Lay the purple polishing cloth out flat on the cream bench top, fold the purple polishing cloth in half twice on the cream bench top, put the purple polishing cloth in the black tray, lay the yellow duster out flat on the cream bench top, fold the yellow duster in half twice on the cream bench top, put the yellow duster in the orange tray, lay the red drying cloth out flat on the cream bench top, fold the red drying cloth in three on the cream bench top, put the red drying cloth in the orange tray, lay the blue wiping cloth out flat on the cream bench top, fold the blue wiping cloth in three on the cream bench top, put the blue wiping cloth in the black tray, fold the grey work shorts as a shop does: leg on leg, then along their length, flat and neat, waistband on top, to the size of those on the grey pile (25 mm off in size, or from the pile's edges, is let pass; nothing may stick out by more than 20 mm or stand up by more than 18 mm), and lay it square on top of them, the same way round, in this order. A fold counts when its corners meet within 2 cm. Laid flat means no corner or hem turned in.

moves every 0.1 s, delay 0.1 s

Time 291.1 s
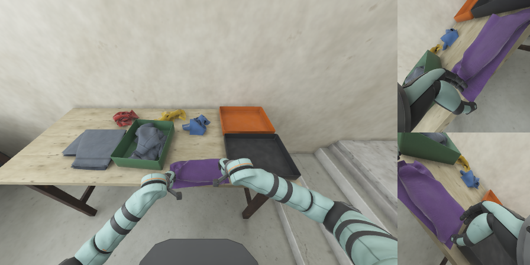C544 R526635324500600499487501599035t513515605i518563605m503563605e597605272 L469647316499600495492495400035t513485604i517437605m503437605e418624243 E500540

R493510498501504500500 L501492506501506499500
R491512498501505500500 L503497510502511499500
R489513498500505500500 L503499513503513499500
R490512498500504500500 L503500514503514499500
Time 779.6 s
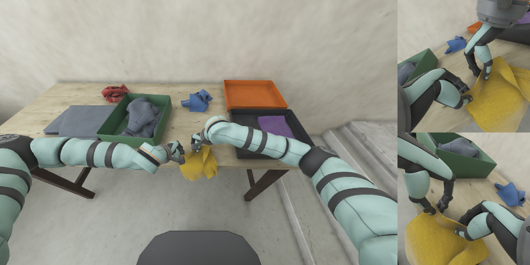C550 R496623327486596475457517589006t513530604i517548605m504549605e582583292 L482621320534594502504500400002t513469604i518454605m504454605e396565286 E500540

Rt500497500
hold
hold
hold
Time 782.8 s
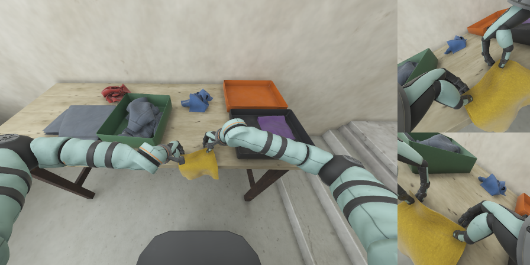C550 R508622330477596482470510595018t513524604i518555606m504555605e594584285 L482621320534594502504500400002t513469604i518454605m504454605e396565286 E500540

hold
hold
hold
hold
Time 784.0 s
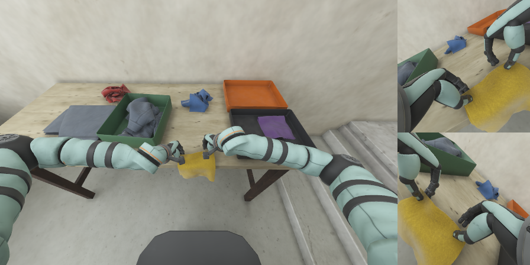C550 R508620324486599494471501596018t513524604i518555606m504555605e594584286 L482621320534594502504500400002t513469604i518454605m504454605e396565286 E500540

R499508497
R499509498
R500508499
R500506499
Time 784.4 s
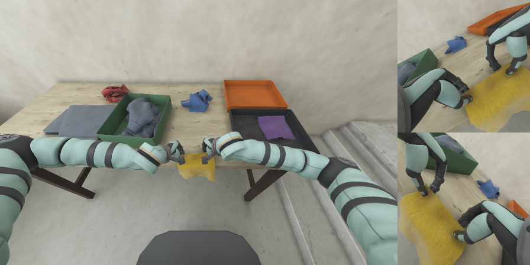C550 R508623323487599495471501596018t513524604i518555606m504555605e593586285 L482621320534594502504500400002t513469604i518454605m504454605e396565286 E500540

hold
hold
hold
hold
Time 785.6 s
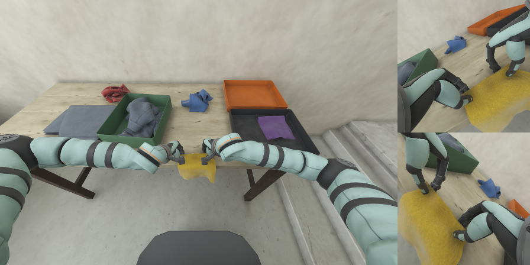C550 R508625324487599495471501596018t512524605i518555606m504555605e593587284 L482621320534594502504500400002t513469604i518454605m504454605e396565286 E500540

hold
hold
hold
hold
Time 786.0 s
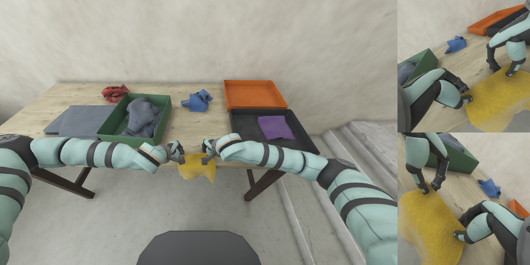C550 R508625324487599495471501596018t512524604i518555606m504555605e593587284 L482621320534594502504500400002t513469604i518454605m504454605e396565286 E500540

Lm500502499
Rt501500500 L500500500t500499500i500499500m500498500
L499500501t500506500i500492500m500491500
L499501501t500510501i500488500m500488500
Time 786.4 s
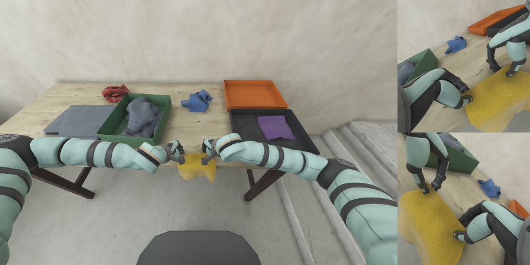C550 R508625324487599495471501596018t513524604i518555606m504555605e593587284 L482621320534594502504500400003t513469604i518453605m504453605e396565286 E500540

L500501501t500510501
hold
Lt500502500
Rt500500501
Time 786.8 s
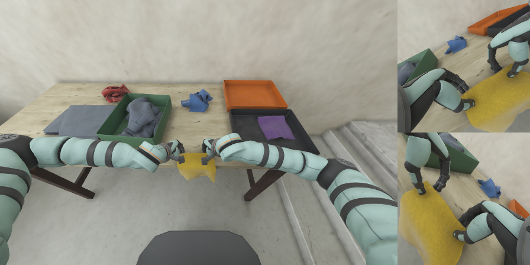C550 R508625324487599495471501596018t513524604i518555606m504555605e593587284 L482621321534594502504500400024t513479605i518442605m504442605e396564286 E500540

hold
L500501500
hold
Rt499499500 L500500499
L501498499
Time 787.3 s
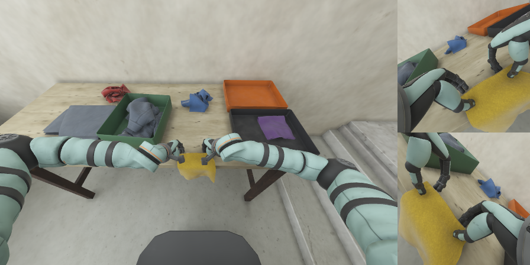C550 R508625324487599495471501596017t513525605i518555606m504555605e593587284 L482621321534594502504500400024t513479604i518442605m504442605e396564286 E500540

L501496500e501493502
L500493501
L500491502
L501490502
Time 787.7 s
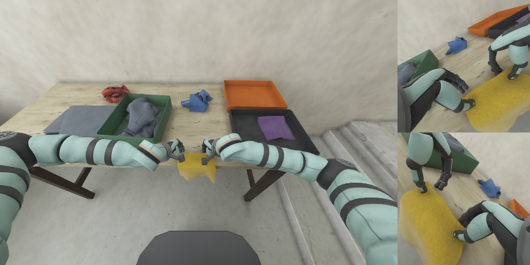C550 R508625324487599495471501596018t513524605i518555606m504555605e593587284 L482619321534594502504501400024t513479604i518442605m504442605e396563287 E500540

L501490501
Rt500499499 L500492498500498502500
L500492496500496504500
L500493494499495505500
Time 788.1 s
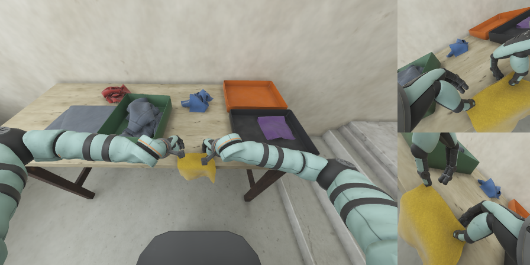C550 R508625324487599495471501596018t513524605i518555606m504555605e593587284 L482615322533594502506501400024t513479604i518442605m504442605e396560288 E500540

L500494494499495506500
L499495495499496505500
Rt500499501 L499496496500497503500
L500498498500498502500
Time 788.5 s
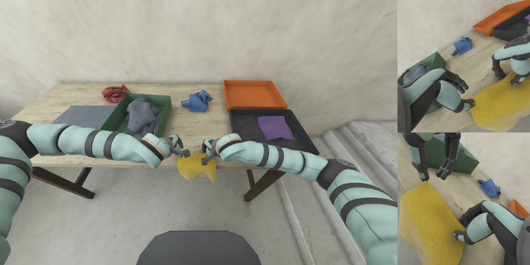C550 R508625324487599495471501596018t513524604i518555606m504555605e593587284 L481612320526597503513500401024t513479604i518442605m504442605e400557291 E500540

hold
hold
hold
L501504498500502501500
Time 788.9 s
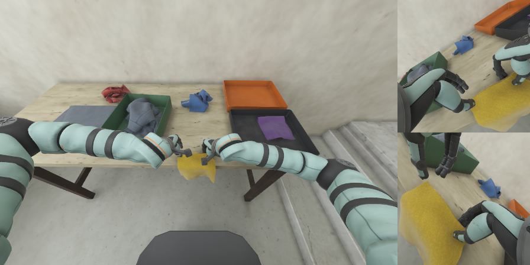C550 R508625324487599495471501596018t513524605i518555606m504555605e593587284 L481611320524597504514500401024t513479604i518442605m504442605e401556292 E500540

Rt500501500 L501508498500504503500
L502511498500506505500
R501501499 L503513498500508506500
R501502499 L502514498500507505500
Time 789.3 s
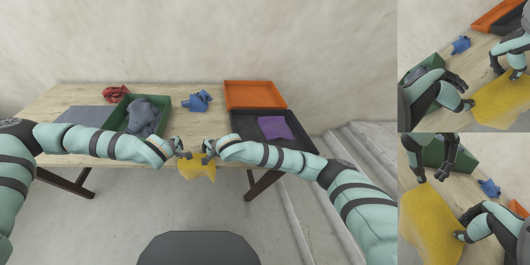C550 R508625324487599495471501596018t513524605i518555606m504555605e593587284 L482614319520598502509500400024t513479604i518442605m504442605e402558292 E500540

Rt500499500 L501513499500505504500
L500512499500503502500
L500511499
R499502499 L501510499
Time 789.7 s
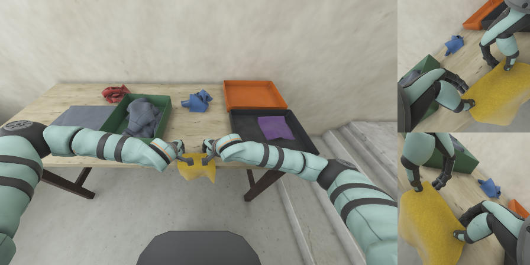C550 R508625324487599495471501596017t513525604i518555606m504555605e593587284 L482621319514599500500500400024t513479604i518442605m504442605e403561292 E500540

L501509500
L500508500e502501501
L500506499
hold
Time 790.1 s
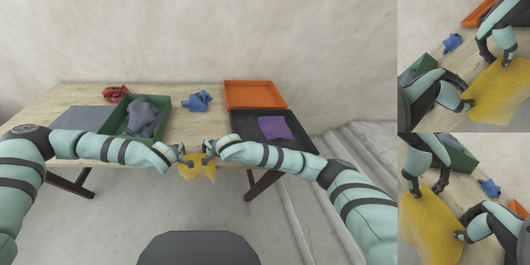C550 R508625324487599495471501596017t513525604i518555606m504555605e593587284 L483624319514599500500500400024t513479604i518442605m504442605e404562293 E500540

hold
L500501499
hold
hold
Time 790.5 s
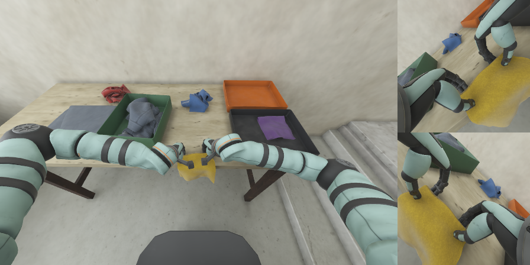C550 R508625324487599495471501596018t513524604i518555606m504555605e593587284 L483624319514599501500501400024t513479604i518442605m504442605e404563293 E500540

Rt500499501
hold
hold
hold
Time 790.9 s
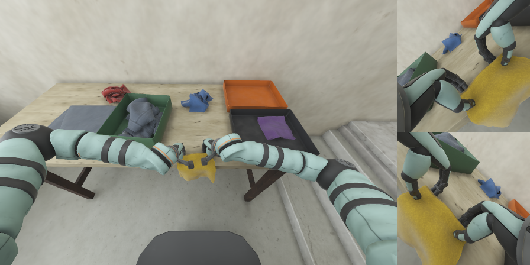C550 R508625324487599495471501596017t513525605i518555606m504555605e593587284 L483624319514599501500500400024t513479604i518442605m504442605e404563293 E500540

Rt500498500
hold
L500502500
hold
L500502499
L500503499
hold
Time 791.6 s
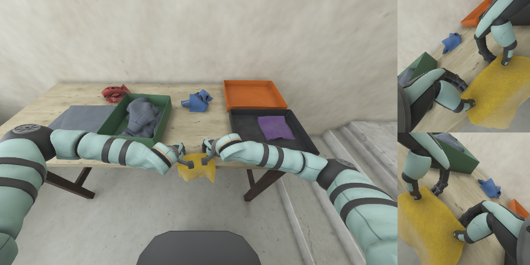C550 R508625324487599495471501596018t513524605i518555606m504555605e593587284 L483625319514599501500500400024t513479604i518442605m504442605e404563292 E500540

Lm499500500
hold
Lt500501500
hold
Lm500501501
R500502500 L500502500
R500502502 L500502502
R500502504 L500502504
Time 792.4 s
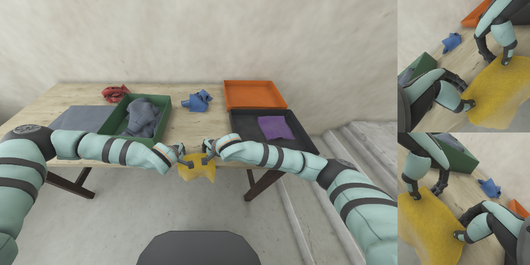C550 R508625324487599495471501596018t513524605i518555606m504555605e593587284 L483625320514599501500501400025t513480604i518442605m503443605e404563293 E500540

R500502507t500499500 L500502507
R500502509 L500502509m501498500
R501503509t500501500 L500502509t500499500
R501502509t499503499 L499502509
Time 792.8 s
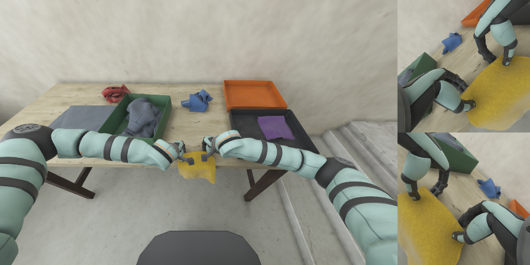C550 R508625327487599495471501596021t513521605i518555606m504555605e592586285 L483625323514599500500500400025t513481604i518442605m504443605e404563293 E500540

R500502509 L499502509
R500503509t499504499 L500502509t499498500
R500502509 L500502509t499497500
R500502509 L500502509m499499500
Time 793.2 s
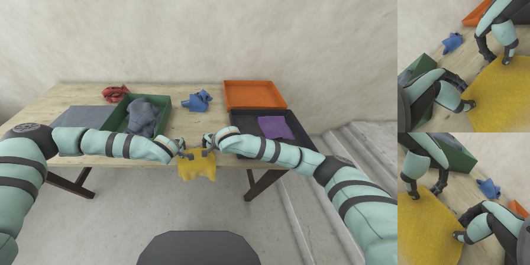C550 R508625331487599495471501596019t513523604i518555606m504555605e591586286 L482625327514599500500500400026t513481605i518442605m504442605e405562293 E500540

R500502509 L500502510
R500502509t499502500 L500502509
R500502508 L499502509
R500502508t498502500 L499502509t500498500
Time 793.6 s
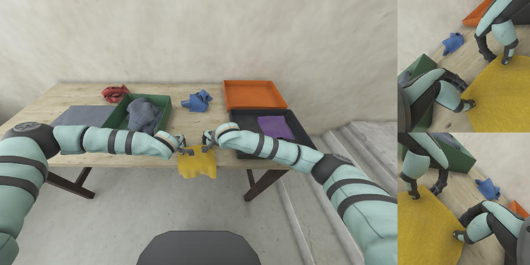C550 R508625335487599495471501596018t513524604i518555606m504555605e590585287 L482625331514599500500500400025t513480605i518442605m503442605e405562294 E500540

R500502509 L500502509
R501503510t498502500 L500502509m500501500
R501502509 L500502510
R500502508 L500502509
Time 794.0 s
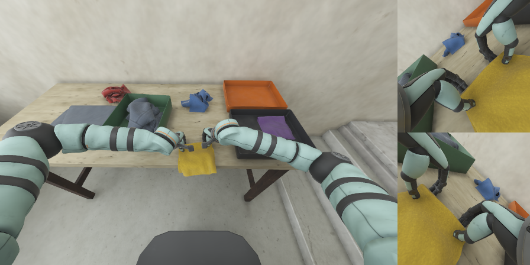C550 R508625339487599495471501596017t513525604i518555606m504555605e589584288 L482625335514599500500500400024t513479605i518442605m503442605e406562294 E500540

R500503506 L500502506
R500503504 L499502504
Rt499500500
Lt499499499
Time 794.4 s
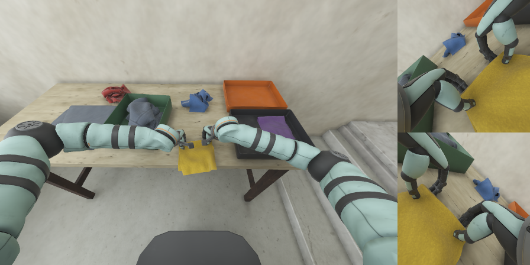C550 R508625342487599495471501596017t512525604i518555606m504555605e588584289 L482625337514599500500500400024t513479605i518442605m503442605e406562294 E500540

L500502500
hold
R500499499 L500498500
R500494499t499500500 L500492499m500499500
R500489499 L500487499t500501500
R500486498t500499500 L500486499
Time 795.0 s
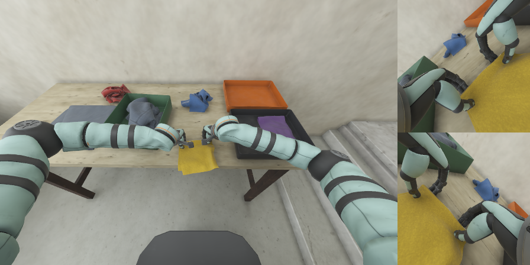C550 R508624341487599495471501596017t512525604i518555606m504555605e588583289 L482623337514599500500500400023t512478604i518442605m503442605e406561294 E500540

R500489499t501499500 L500489499
hold
hold
R500501499
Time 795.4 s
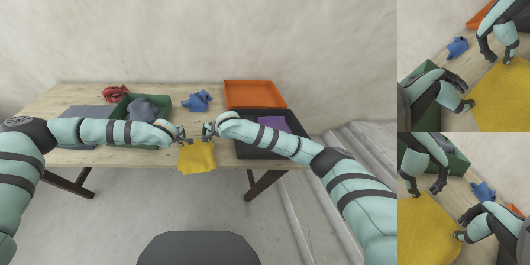C550 R508619341487599495471501596018t512524604i518555606m504555605e589581290 L482619337514599501500501400024t513479604i518442605m503442605e405558294 E500540

hold
R501499496501500500500t500495500i500505500m500505500 L500500496501501500500t500507500i500493500m500494500
R502498492503500500500t500489500i500511500m500511500 L500498493503503500500t500513500i500488500m500488500
R504496488506499501500t500484500i500515500m500515500 L498496489506504500500t500513500i500488500m500488500
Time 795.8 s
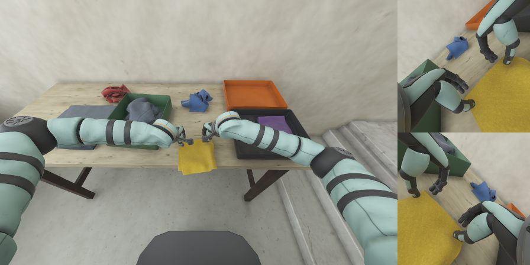C550 R508619341487599496471500596020t513523604i518556606m504556605e589581290 L482619336514599501500501400027t513480604i518440605m503440605e405558294 E500540

R507495483509498501500t500487500i500512500m500512500 L497495483508506500500
R509494479510498501500m500507500 L497494480509508501500
R508494478510498501500 L497495480510508501500
R508494478510498501500 L497495481510508501500i500499500e488500492
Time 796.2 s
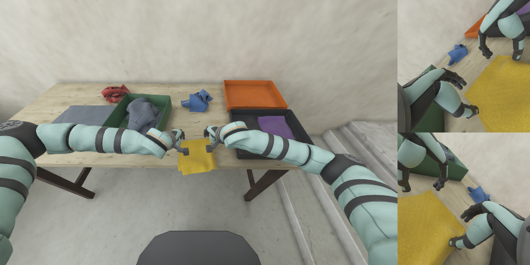C550 R511617334485599508469488594050t512508605i518571606m504571605e596583285 L481616330514598511490512401051t512493604i518429605m503429605e400559291 E500540

R508495478509498501500 L498494480509508500500
R508495477509498502500 L497494480509508500500
R508494477510498502500 L496495480510508500500
R507497479510498501500 L497498481510507500500
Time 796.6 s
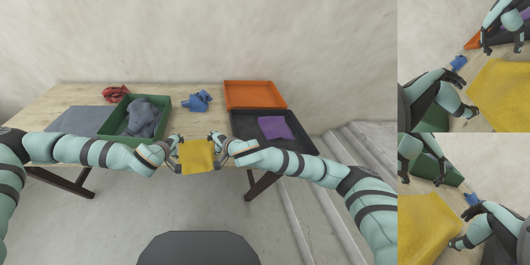C550 R515614325482596522467473590052t512507605i518571606m504572605e603587277 L480613322515596524478527406052t512493604i518428605m503428605e395560287 E500540

R505503481510498502500e511508482 L498502483511505499500
R504506482511499503500 L499506484511504498500e494515490
R503507482512499503500 L500508483511504497500
R503508482512499503500 L500508483512504497500
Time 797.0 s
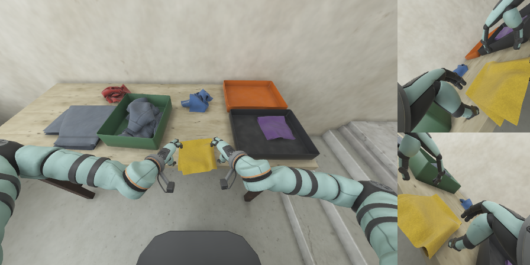C550 R517613318479590537466458584052t512507605i518571606m504572605e608591269 L479613315519591538471542414053t512493604i518428605m503428605e391565282 E500540

R502508483511499503500 L500508485512504497500
R502508483511499503500 L500508485512504497500e496515490
R502508484512499503500 L500508485511504497500
R502509484512499504500 L500509484511504497500
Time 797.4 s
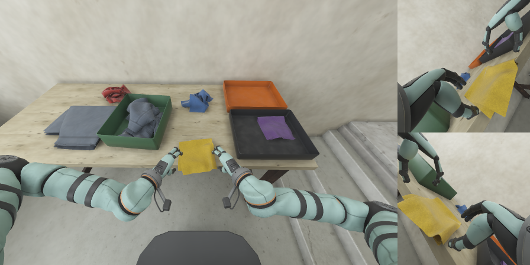C550 R518616311474582552467442575052t512507605i518571606m504572605e611597258 L479616309526581552468558425053t512493604i518428605m503428605e389573277 E500540

R502510484512499504500e505506479 L499510484512504496500
R501513486512499504500 L500513486512503496500
R498519490511499505500 L502519490511501495500
R497521493510500504500 L504521492510500495500e508523492
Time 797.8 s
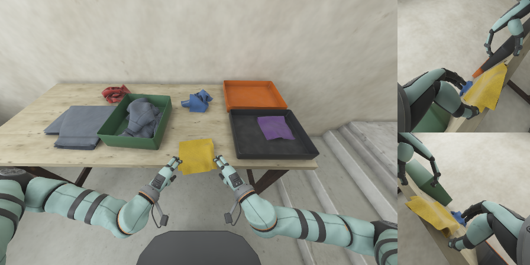C550 R519620305469569565469428562052t512507605i518571606m504572605e613600248 L479619303533569564468572439053t512493604i518428605m503428605e388581272 E500540

R498516494508500503500 L503517493508500496500
R498510495505500503500 L502511494505500497500
hold
R500502499
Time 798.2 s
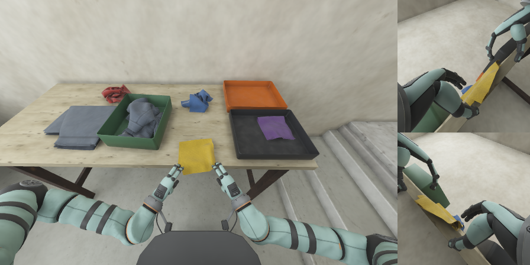C550 R517626302465559572474419553052t512507605i518571606m504572605e610605242 L480626300537559572473581448053t512493604i518428605m503428605e391589268 E500540

hold
hold
R500495501498500498500t500506500i500496500m500494500 L500495501498500501500t500493500i500506500m500506500
R500489502495500497500t500511500i500490500m500489500 L499489503495499503500i500512500m500511500
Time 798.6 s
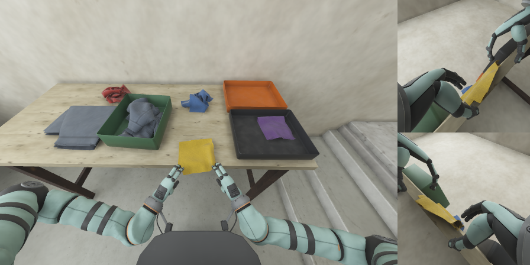C550 R517626302465560572474420553052t512507605i518571606m504571605e610605242 L481626300537559572473581447052t512493604i518428605m503429605e391589268 E500540

R500483504492500496500t500503500i500499500m500499500 L498484505492498505500i500507500m500507500
R500478506490499495500t501507499i500496499m500498499 L499481507489498505500t500495500i500505500m500505500e495481511
R500479507489499495500t500503500i500495500m500496500 L499481509488498505500i500503500
R500482509488500495500t500504500i500495500m500495500 L500484510488498504500t500496500i500502500
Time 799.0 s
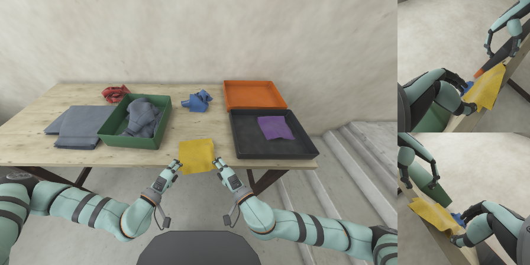C550 R518618305469571564468429563038t513515604i518565605m504565605e612602246 L480618303531571563469570436035t513486604i518438605m503438605e389583271 E500540

R499487511488501497500t499500500i500499500m500501500 L500488512489497502500t500499500
R497493513488501498500t500506499i500497499m500499499 L500492514488496501500t500495500i500504500m500502500
R497495515488501498500t500501500i500499500m500498500e493490526 L500494515488496501500t500501500i500501500m501500500e502481512
R497494516487502498500t500502500i500498500m500499500 L500494516488497500500t500496500i500503500m500502500
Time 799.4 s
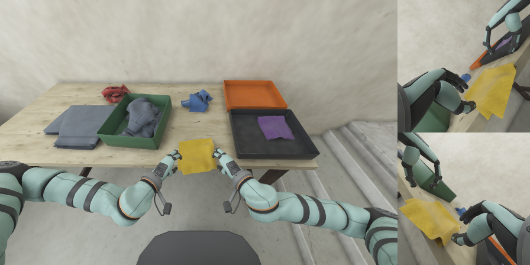C550 R517613310473582550466444575030t513519604i518560605m504562605e610598256 L480614309526583550470556423029t513482604i518441605m503440605e388576276 E500540

R498494516487502498500t501504499i500496499m500498500 L499494516487497500500t500500501i500498500m500499500
R498495516488501498500t500499500i500501500m500499500 L499495514487496501500
R497494516488501498500i500502500 L500494514488496501500t500501500m500499500
R498494516488501498500 L500494515488497500500
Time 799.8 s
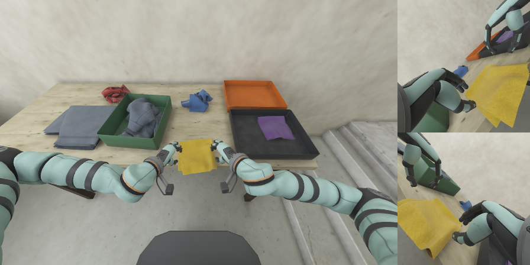C550 R516611317477591534466460585027t513520604i518559605m504560605e607594267 L479612315523591534475540412030t513482605i518440605m503439605e389567280 E500540

R498494516488501499500e493482524 L499495515488497500500e504477510
R497495515488502499500 L499496514488496500500
R498499516488502498500 L501499513488495499500
R498503516488501499500 L501503512488494498500
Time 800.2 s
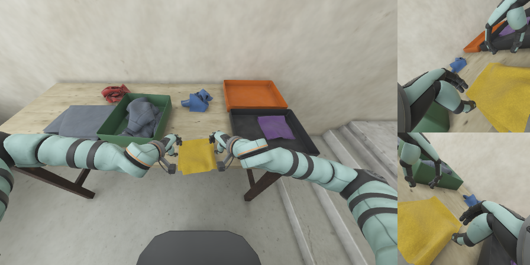C550 R515608323480596516467477592030t512518604i518561605m504560605e604587276 L479609321522596518480523405030t513482604i518439605m503439605e391558284 E500540

R498506515489501499500 L501505512489494498500
R498506515489501499500 L501505512489495498500
R497506515489501499500 L501506512489495498500
R497507515489502499500 L501506513489494498500
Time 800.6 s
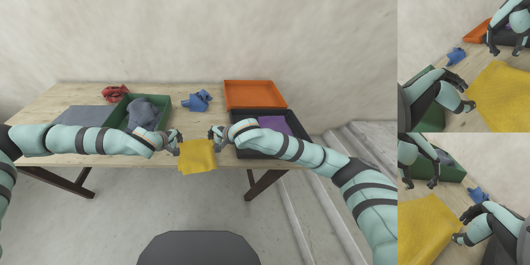C550 R514611330481598499469495595030t512518604i518561605m504560605e600582283 L480612327525597503489505401030t513482604i518439605m503439605e394555287 E500540

R498507515489502499500 L501505513489494498500
R498506516489501499500 L501505512489494498500
R498505516489501499500 L501505512489494498500
R497505515490502499500 L501506512489495498500e510495507
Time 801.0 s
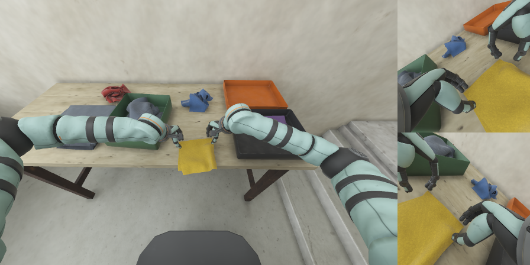C550 R513614337483597482471513595030t512518604i518561605m504560605e594579288 L480614332528595488498488401030t513482604i518439605m503439605e397554290 E500540

R498504512492501499500 L501505510492496498500
R498503507494501500500 L501503507494496498500
R499502503497501500500
hold
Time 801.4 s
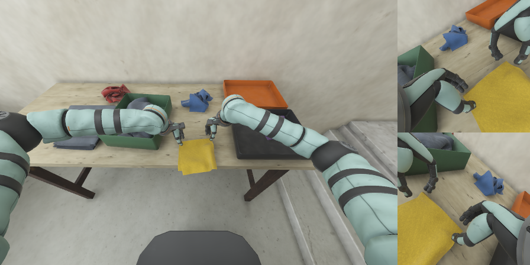C550 R512615341483594471473524593030t512518604i518561605m504560605e588577292 L481616336532592478504476403030t513482604i518439605m503439605e401553292 E500540

hold
R500503499499500499500t500501500i500499500 L500502500499501501500t500499500
R500506500497500498500t500503500i500498500m500499500 L501505502497501502500t500495500i500503500m500501500
R500508501496500497500t500501500i500499500 L501507503495502503500t500499500i500501500
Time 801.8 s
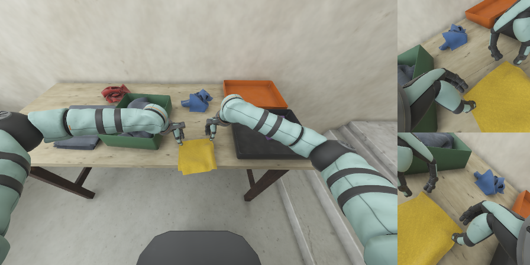C550 R512616342484594469473526593029t513519604i518560605m504560605e588577293 L481616337531592477503475403030t513482604i518439605m503439605e401553292 E500540

R499509501495501496500t500503500i500499500 L501508503493503504500
R499509500494501496500t500499500i500500501 L501508503493503504500
R499509499495501496500 L501509502494502504500
R500509498497500498500 L501509499
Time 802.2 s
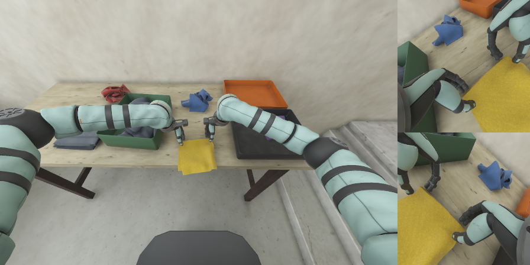C550 R512620342489592461476535590027t513520604i518560606m504559605e584576294 L481619338525591466501465406028t512481604i518440605m503440605e406553295 E500540

R500509497 L500508497
R500508497i500500499 L501507496500500500500
R500506498 L501505497
L500503498
